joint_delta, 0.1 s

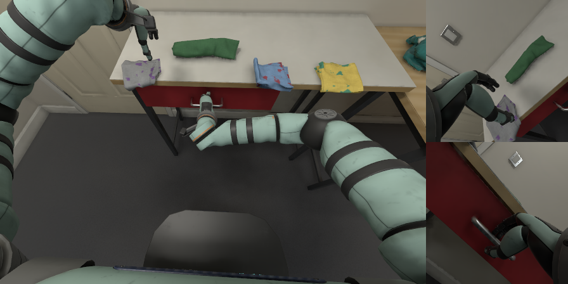R joints 79 18 -88 87 24 -103 138, 587 56 755, 58 0 -82, 82 0 58, 27, tips 13 20 105, 18 59 105, 4 60 105. L joints 75 59 -36 111 86 -111 92, 598 192 982, 13 0 -99, -99 0 -13, 60, tips 12 -3 105, 18 -76 105, 3 -76 105. Torso joints 155. Base. Head 3 50. Camera 193 5 1244, 43 3 -90, 5 -100 -1

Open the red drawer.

R500498498492495509499499t500499499i500500499m500499500 L500500500500500500500501t500500500i500500500m500500500
